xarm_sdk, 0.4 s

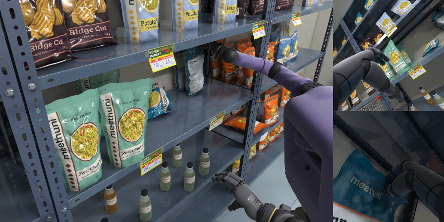R 564 -643 1206, 64 -69 -34, 23 -25 94, 0, tips 12 33 106, 26 42 107, 7 42 107. L 565 217 974, 63 -56 -53, -42 33 -85, 83, tips 17 11 104, 26 -92 107, 7 -92 107. Camera 732 795 1547, 0 -89 -46, -100 0 -1
right.set_servo_cartesian([564.1, -643.1, 1206.1, 109.9, -0.1, 42.6])
right.set_gripper_position(0)
right.move_thumb(12.4, 33.1, 105.6)
right.move_index(26.3, 41.7, 107.0)
right.move_middle(7.2, 41.8, 107.0)
left.set_servo_cartesian([565.2, 217.4, 974.1, -122.2, -1.3, -130.6])
left.set_gripper_position(850)
left.move_thumb(16.8, 10.8, 104.2)
left.move_index(26.3, -91.8, 106.6)
left.move_middle(7.2, -91.8, 106.6)

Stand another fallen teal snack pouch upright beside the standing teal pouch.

right.set_servo_cartesian([564.3, -657.3, 1197.4, 113.6, -0.2, 41.7])
right.move_thumb(20.0, 61.6, 91.6)
right.move_index(26.3, 23.4, 94.5)
right.move_middle(7.2, 32.0, 101.1)
left.set_servo_cartesian([565.2, 217.5, 974.1, -122.2, -1.4, -130.6])
